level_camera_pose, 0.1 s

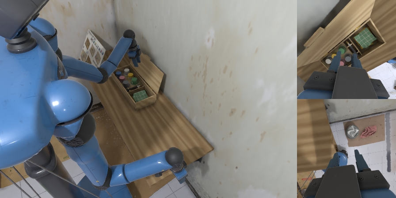R 136 965 435, 17 98 10, 50 0 -86, 50. L -88 836 1200, 18 98 7, -34 13 -93, 36. Base. Camera 1900, -1 71 71, 100 1 0
R534741359517598510550500414050 L478709550518598507466513407036 B500500500

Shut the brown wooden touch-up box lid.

L479703553520597511454520413036
